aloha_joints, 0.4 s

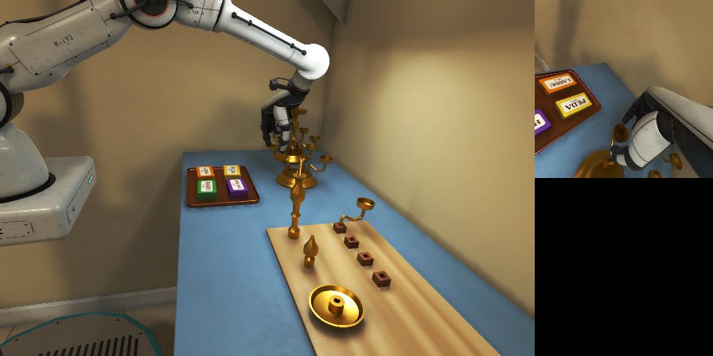R joints -8 53 56 9 92 -136, 713 223 108, 3 -2 -100, -27 96 -3, 35, tips 22 27 176, 21 106 178, 9 62 105, -14 58 92, -30 56 82. Torso joints 505. Base. Camera 393 -678 392, 29 87 -39, 95 -30 5
[-0.147, 0.929, 0.985, 0.161, 1.602, -2.367, 0.26, 0.022, 0.027, 0.176, 0.021, 0.106, 0.178, 0.009, 0.062, 0.105, -0.014, 0.058, 0.092, -0.030, 0.056, 0.082, 0.505, 0.000, 0.000, 0.000]

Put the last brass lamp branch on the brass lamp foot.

[-0.110, 0.887, 0.978, 0.144, 1.643, -2.296, 0.26, 0.021, 0.027, 0.176, 0.021, 0.106, 0.178, 0.009, 0.062, 0.105, -0.014, 0.057, 0.094, -0.030, 0.055, 0.085, 0.505, 0.000, 0.000, 0.000]
